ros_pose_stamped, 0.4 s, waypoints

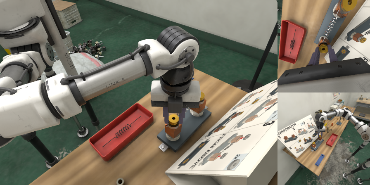R 721 88 105, 0 0 -100, 87 50 0, 27. Camera 870 -199 527, -48 53 -70, 79 60 -10
pose: {position: {x: 0.7209, y: 0.0884, z: 0.1049}, orientation: {x: 0.502, y: 0.865, z: 0.000, w: 0.001}}
gripper: {position: 0.0269}

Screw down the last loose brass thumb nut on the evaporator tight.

pose: {position: {x: 0.7213, y: 0.0918, z: 0.1048}, orientation: {x: 0.825, y: 0.565, z: 0.003, w: -0.003}}
gripper: {position: 0.0179}
